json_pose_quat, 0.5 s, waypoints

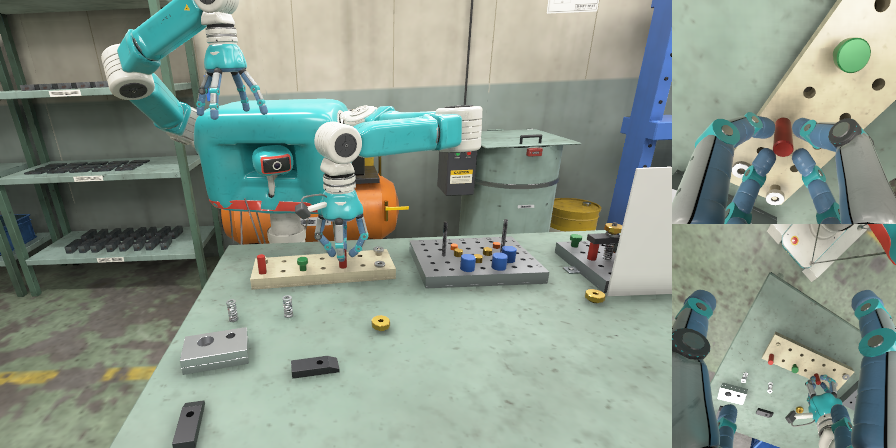R 353 39 322, 0 0 -100, 0 100 0, 126, tips 0 -73 123, 72 0 123, 0 72 123, -72 0 123. L 458 291 58, 0 0 -100, 13 -99 0, 24, tips 0 19 123, 19 0 123, 0 -19 123, -19 0 123. Base. Camera 1156 452 395, -91 -22 -36, -22 97 -4
{"right": {"position": [0.353, 0.039, 0.322], "rotation": [0.001, 0.000, -1.000, 0.000], "gripper": 0.126, "thumb": [0.000, -0.073, 0.123], "index": [0.072, 0.000, 0.123], "middle": [0.000, 0.072, 0.123], "ring": [-0.072, 0.000, 0.123]}, "left": {"position": [0.458, 0.291, 0.058], "rotation": [0.000, -0.998, -0.066, 0.002], "gripper": 0.024, "thumb": [0.000, 0.019, 0.123], "index": [0.019, 0.000, 0.123], "middle": [0.000, -0.019, 0.123], "ring": [-0.019, 0.000, 0.123]}, "base": [0.000, 0.000, 0.000]}

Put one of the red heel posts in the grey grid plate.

{"right": {"position": [0.352, 0.039, 0.322]}, "left": {"rotation": [0.000, -0.998, -0.065, 0.001], "gripper": 0.013, "thumb": [0.000, 0.013, 0.122], "index": [0.015, 0.000, 0.123], "middle": [0.000, -0.013, 0.123], "ring": [-0.014, 0.000, 0.123]}}
